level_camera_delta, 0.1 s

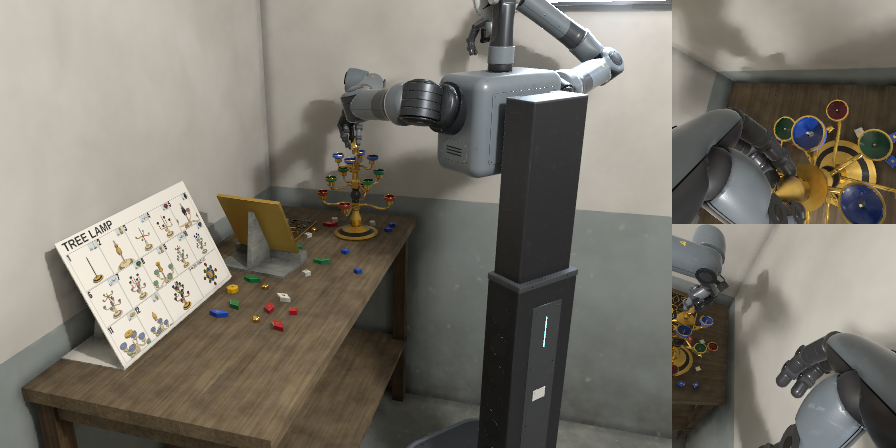R 469 168 2089, -1 100 0, -64 -1 77, 58, tips 17 10 123, 27 84 124, 6 84 124, -13 40 66. L 57 477 2157, 14 90 -41, 44 -43 -79, 22, tips 17 -27 123, 25 -66 125, 6 -65 124, -14 -43 56. Base. Camera 810, -1 34 94, 100 2 0

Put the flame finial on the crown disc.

R500500500500500500499t500501500i500499500m500500500r500500500 L497504501501500500485t502477493i499512496m500511495r500500500 B500500500
